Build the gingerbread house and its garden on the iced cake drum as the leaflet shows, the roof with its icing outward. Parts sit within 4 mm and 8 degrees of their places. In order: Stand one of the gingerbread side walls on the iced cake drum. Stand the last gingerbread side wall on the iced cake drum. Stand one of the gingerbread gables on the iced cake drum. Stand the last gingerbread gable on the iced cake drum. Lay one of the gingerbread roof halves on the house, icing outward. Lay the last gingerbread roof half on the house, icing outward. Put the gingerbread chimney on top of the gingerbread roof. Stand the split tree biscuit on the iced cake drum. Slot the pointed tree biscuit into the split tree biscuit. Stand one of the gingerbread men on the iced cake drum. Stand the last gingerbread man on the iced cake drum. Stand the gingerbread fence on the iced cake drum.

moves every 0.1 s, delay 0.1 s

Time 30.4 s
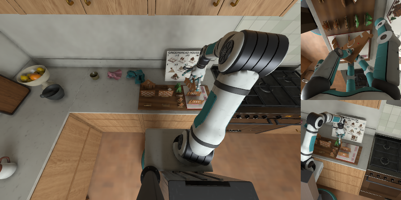C559 R583657389500600500590500543002t500492646i589471645m506508647r495507647l411471645e556541306

R538502479500518499500
R539503477500518499500
R539506477500518500500
R537510480500517500500
R527514486500513499500
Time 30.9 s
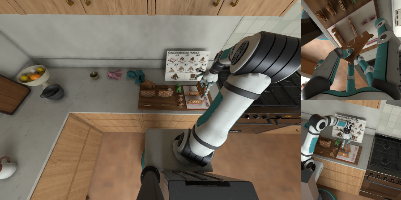C559 R606660377501600500600499508002t500492646i589471645m506508647r495507647l411471645e565541302

R516514492500508499500
R506509495500504499500t501523484m488485488r515479482
R502502497
hold
hold
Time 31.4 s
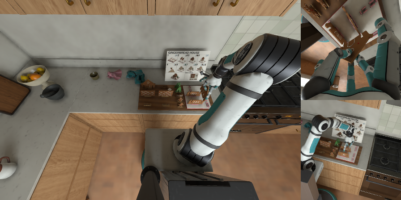C559 R610665375502600500600498500002t500492646i589471645m507508647r495507647l411471645e567543303

hold
hold
Rt501523484m487486488r515478481
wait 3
Rt501523484m488486488
R499499499t501523484
R498499499t501523484
Rt501523484r516478480
